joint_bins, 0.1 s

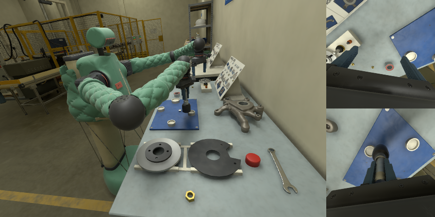R joints 92 44 -84 121 -85 95 -64, 642 -112 158, 0 0 -100, -62 -78 0, 20. L joints 90 49 -74 110 95 -104 18, 726 225 220, 0 0 -100, -69 -73 0, 110. Torso joints 550. Base. Camera 729 -973 535, -24 86 -45, 97 21 -12

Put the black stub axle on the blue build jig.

128 125 128 129 128 128 132 0 128 128 128 128 128 128 128 255 128 128 128 128
